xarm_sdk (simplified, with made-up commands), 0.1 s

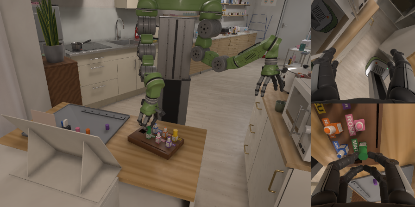R 568 -145 98, -11 -14 -98, 80 -61 -1, 17, tips 18 -16 147, 18 17 147, -18 6 144, -18 -5 144. L 391 510 253, 15 15 -98, 46 -89 -6, 126, tips 18 74 147, 18 -74 147, -18 -74 147, -18 74 147. Base. Camera 1491 -75 672, -90 -3 -43, -5 100 4
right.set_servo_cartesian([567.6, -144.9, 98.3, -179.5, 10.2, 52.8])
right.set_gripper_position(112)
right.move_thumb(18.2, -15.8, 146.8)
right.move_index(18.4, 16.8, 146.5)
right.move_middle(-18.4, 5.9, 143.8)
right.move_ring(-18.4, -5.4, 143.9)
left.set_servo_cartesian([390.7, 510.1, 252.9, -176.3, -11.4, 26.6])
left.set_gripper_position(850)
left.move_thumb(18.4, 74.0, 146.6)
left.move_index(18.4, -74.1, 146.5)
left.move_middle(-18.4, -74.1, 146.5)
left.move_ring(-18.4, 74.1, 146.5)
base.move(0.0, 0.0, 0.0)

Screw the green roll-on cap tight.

right.set_servo_cartesian([568.0, -145.9, 98.5, -179.5, 10.2, 54.3])
right.set_gripper_position(13)
right.move_thumb(18.2, -8.3, 144.3)
right.move_index(18.4, 6.8, 143.5)
right.move_middle(-18.4, 0.4, 141.3)
right.move_ring(-18.4, 0.1, 141.4)
left.set_servo_cartesian([390.6, 510.0, 253.0, -176.3, -11.4, 26.6])
base.move(-0.1, 0.0, 0.0)
